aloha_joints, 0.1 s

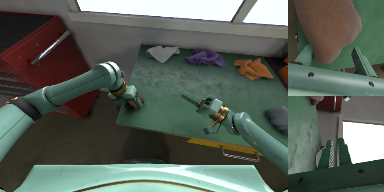R joints -12 53 -10 128 147 -21 156, 411 -174 909, 60 80 -1, -25 20 95, 12. L joints 62 33 -66 116 102 -103 95, 404 54 829, -7 -34 -94, -18 -92 35, 71. Torso joints 259. Base. Head 0 57. Camera 168 0 1280, 54 0 -84, 0 -100 0
[1.077, 0.570, -1.155, 2.024, 1.789, -1.805, 1.652, 0.65, -0.204, 0.929, -0.174, 2.230, 2.561, -0.372, 2.727, 0.11, 0.259, 0.000, 0.000, 0.000, 0.001, 0.999]

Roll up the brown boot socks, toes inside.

[1.097, 0.557, -1.180, 2.013, 1.793, -1.832, 1.682, 0.74, -0.201, 0.931, -0.176, 2.230, 2.560, -0.369, 2.728, 0.11, 0.259, 0.000, 0.000, 0.000, 0.004, 0.997]
